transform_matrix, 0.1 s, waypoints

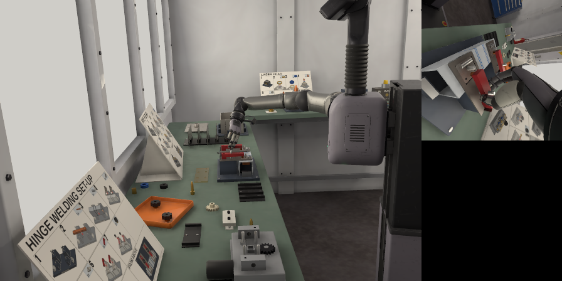R 536 -329 946, 38 13 -92, -28 96 2, 16, tips 13 24 104, 19 53 105, 5 53 105, -8 36 47. Base. Camera 135 1276 1403, 28 -93 -25, -96 -28 -5
matrix: -0.881 -0.285 0.379 0.536 -0.254 0.958 0.129 -0.329 -0.400 0.017 -0.917 0.946; gripper: 0.016; thumb: 0.013 0.024 0.104; index: 0.019 0.053 0.105; middle: 0.005 0.053 0.105; ring: -0.008 0.036 0.047
base: 0.000 0.000 0.000

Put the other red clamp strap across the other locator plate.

matrix: -0.882 -0.284 0.376 0.536 -0.254 0.959 0.129 -0.329 -0.398 0.018 -0.917 0.944; gripper: 0.003; thumb: 0.013 0.023 0.104; index: 0.019 0.054 0.105; middle: 0.005 0.054 0.105; ring: -0.008 0.035 0.048
base: 0.000 0.000 -0.001
